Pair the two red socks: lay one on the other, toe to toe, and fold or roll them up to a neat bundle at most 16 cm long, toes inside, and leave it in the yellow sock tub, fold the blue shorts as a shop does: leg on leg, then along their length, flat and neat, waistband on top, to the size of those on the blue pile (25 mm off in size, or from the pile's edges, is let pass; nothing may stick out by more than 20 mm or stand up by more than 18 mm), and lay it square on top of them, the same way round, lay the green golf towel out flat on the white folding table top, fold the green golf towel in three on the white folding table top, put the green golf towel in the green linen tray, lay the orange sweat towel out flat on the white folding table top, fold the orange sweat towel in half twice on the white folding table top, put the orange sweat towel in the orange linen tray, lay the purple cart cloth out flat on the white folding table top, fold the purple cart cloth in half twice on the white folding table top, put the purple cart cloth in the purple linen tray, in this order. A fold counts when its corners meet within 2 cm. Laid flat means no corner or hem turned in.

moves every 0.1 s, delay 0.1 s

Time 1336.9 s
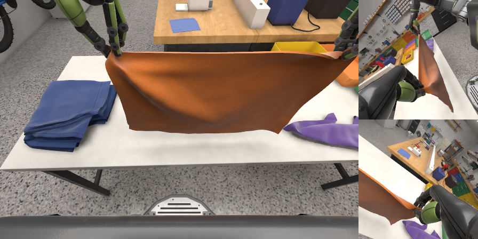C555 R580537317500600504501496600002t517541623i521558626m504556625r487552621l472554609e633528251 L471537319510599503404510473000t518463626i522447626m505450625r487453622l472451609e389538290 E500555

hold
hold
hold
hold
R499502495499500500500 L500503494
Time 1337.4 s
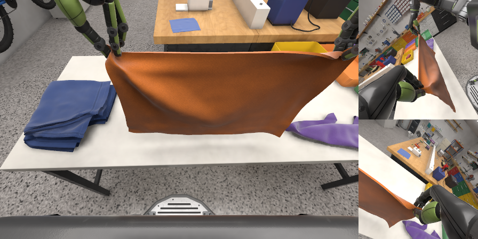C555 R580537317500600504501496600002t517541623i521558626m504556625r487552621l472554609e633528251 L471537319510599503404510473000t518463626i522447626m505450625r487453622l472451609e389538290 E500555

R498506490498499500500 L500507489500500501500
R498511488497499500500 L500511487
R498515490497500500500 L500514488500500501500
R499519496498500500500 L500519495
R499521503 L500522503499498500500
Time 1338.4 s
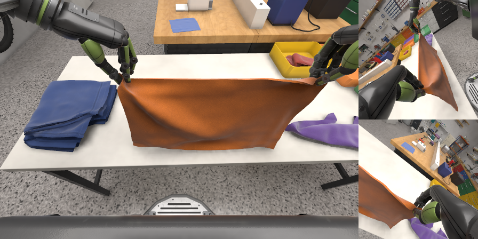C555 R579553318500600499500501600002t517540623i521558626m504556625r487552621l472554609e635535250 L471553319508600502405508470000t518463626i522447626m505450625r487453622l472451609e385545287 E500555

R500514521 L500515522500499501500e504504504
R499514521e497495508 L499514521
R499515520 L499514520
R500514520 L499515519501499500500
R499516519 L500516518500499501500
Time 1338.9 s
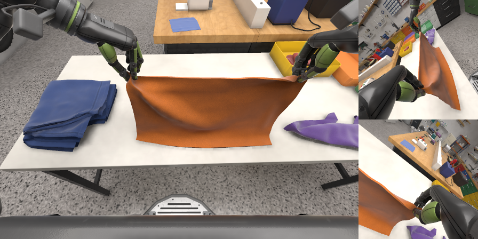C555 R579562330500600499500501600002t517540623i521558626m504556625r487552621l472554609e633532255 L471561331507600502405507469000t518463626i522447626m505450625r487453622l472451609e388548290 E500555

R499515519 L500515519500499501500
R500516519 L500515519
R501516518 L500515518
R500515517 L499515518
R500514518 L499516518500499500500
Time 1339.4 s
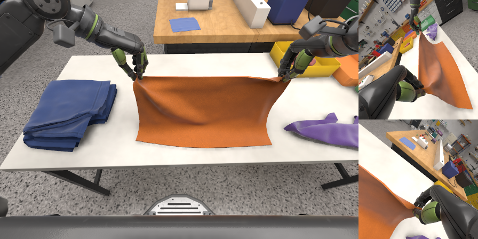C555 R579571341500600499500501600002t517540623i521558626m504556625r487552621l472554609e631531261 L472570342506600502406506468000t518463626i522447626m505450625r487453622l472451609e391552293 E500555

R500515518 L499516518
R500516518 L500516518501499501500
R500516519e494496514 L500516519
R500516518 L500516519
R500516518 L500516519500499500500
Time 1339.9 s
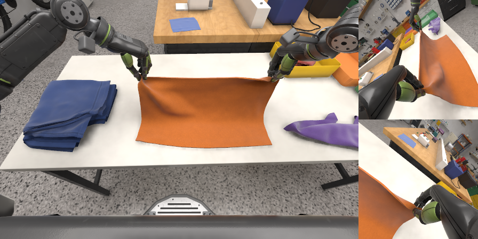C555 R579581351500600499500501600002t517540623i521558626m504556625r487552621l472554609e629531268 L472580353505600502406505466000t518463626i522447626m505450625r487453622l472451609e395556297 E500555

R500516517 L500517518
R500515517 L500517518
R499516518 L500516518500500501500
R500516518 L499515518500499501500
R500516518 L500516517
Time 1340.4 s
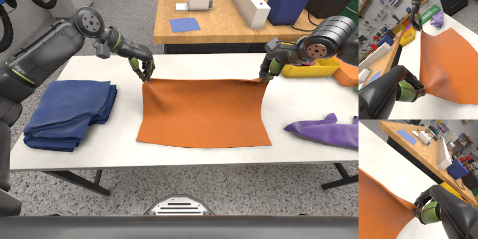C555 R579590362500600499500501600002t517540623i521558626m504556625r487552621l472554609e625532276 L472590364504600501406504465000t518463626i522447626m505450625r487453622l472451609e401560301 E500555

R499516518 L500517517
R499516517 L499517517500499501500
R499516517e489502516 L499517517
R499516517 L500516517501499500500
R499516517 L499516517501499500500
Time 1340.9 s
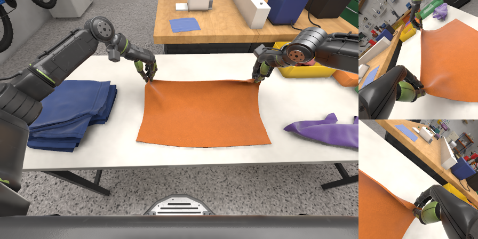C555 R579600372500600499500501600002t517540623i521558626m504556625r487552621l472554609e620534284 L472600374503600500407503464000t518463626i522447626m505450625r487453622l472451609e408564304 E500555

R500516517 L499517518
R500517518 L500518518500499500500
R500517517 L500518516500498500500
R499517514 L500518514501498500500
R499516511 L499516511501498500500
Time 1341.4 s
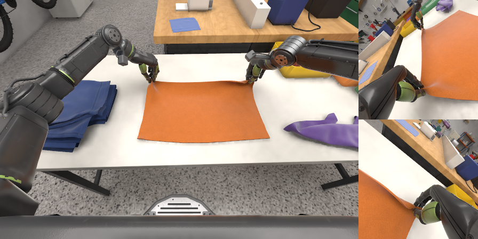C555 R579611383500600499500501600002t517540623i521558626m504556625r487552621l472554609e612539294 L472611384503600500408503462000t518463626i522447626m505450625r487453622l472451609e419567309 E500555

R500515508 L499514508501498500500
R500511505 L499511505501498500500
R500507502 L499508503
R499503500 L500503500500499501500
R499500499
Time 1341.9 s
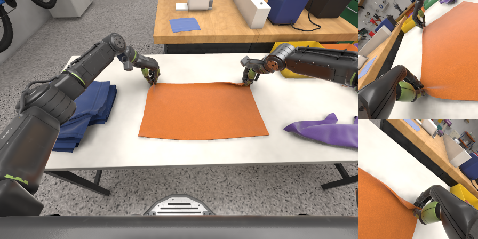C555 R580618386500600499500501600002t517540623i521558626m504556625r487552621l472554609e610543297 L472618388503600501409504459000t518463626i522447626m505450625r487453622l472451609e423569310 E500555

L499498499
hold
hold
R499499501t500513495 L498499498500500499500t499479492
R499499502t499507497i500494498m500500499r500503501l500503501 L496499498t498484495i499508497m500501499r500497500l500497500e496498499
R500499504t499497500i500500499m500504500r500508501l499507501e494499505 L494500497501500499500t497498497i499496499m499491500r500489501l499490500e494499499
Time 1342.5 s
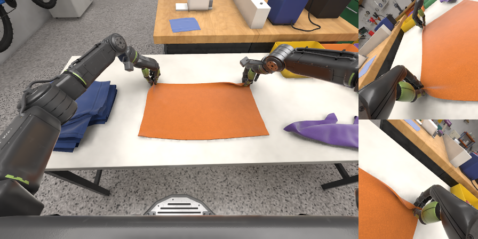C555 R579618387500600500500500600002t517540623i521558626m504556625r487552621l472554609e609543297 L472618388503600501409503459000t518463626i522447626m505450625r487453622l472451609e423569310 E500555

R500499505t498491502i500504500m500507501r500511500l500508500 L494499496501500498500t497499498m499494500r500492500l500492500
R500499506t498483502i500512500m500514501r500515500l500511500 L493499496501500498500t497512498i499485499m500484500r500485500l500481500
R499500505t498487501i500508500m500506500r500507500l501507500 L492500495t498505499i500493498m500495500r500495500l500494500
R499498505t500486500i500512500m500511500r500510500l499514500 L494499495501500499500t499515500i500485499m500486500r500487500l500488500
R500498504t500497500i500502500m500502500r500503500l500506500 L494499496501500498500t500504500i500496500m500496500r500494500l501496500
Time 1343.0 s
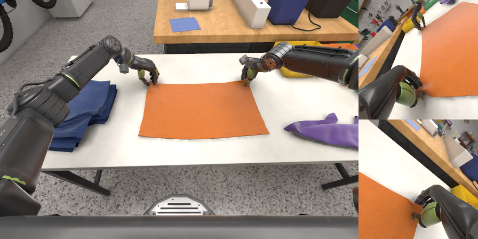C555 R580618390500600499500501600026t515527625i521567625m504568625r487567622l472566610e607543299 L469618387505600502409506459018t515470624i521436625m504437625r487439622l472435610e418569308 E500555

R500498503501500500500t500493500i500508500m500508500r500509500l500511500 L496499497t500513500i500487501m500487500r500485500l500488500
R499499502t500496500i500505500 L497499498i500492501l500489500
Lr500491500
Li500498500
hold
